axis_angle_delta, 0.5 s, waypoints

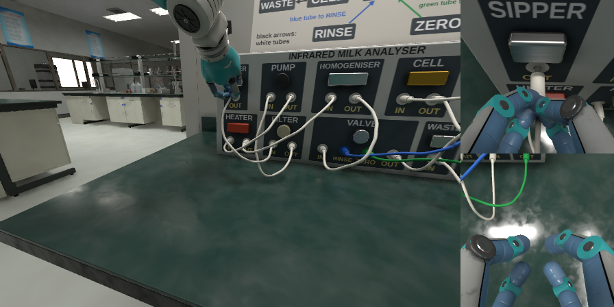R 449 -368 224, 57 0 -82, -57 -71 -40, 22, tips 0 -18 123, 18 0 123, 0 18 123, -18 0 123. L 640 192 187, 79 2 -61, 45 -69 56, 0, tips 0 1 121, 6 0 124, 0 -8 122, -8 0 122. Base. Head 19 19. Camera 166 30 197, 89 31 -33, 32 -95 0

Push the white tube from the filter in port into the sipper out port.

right position: 0.0 0.0 0.0; rotation: 0.33 -0.92 0.21 0.2; gripper: 2.3; thumb: 0.0 0.0 0.0; index: 0.0 0.0 0.0; middle: 0.0 0.0 0.0; ring: 0.0 0.0 0.0
left position: 0.6 0.1 0.0; rotation: 0.51 -0.70 -0.50 0.3; thumb: 0.0 -1.8 -1.4; index: -3.2 0.0 -2.9; middle: 0.0 2.7 -2.3; ring: 2.8 0.0 -2.3
base: 0.0 0.0 0.0
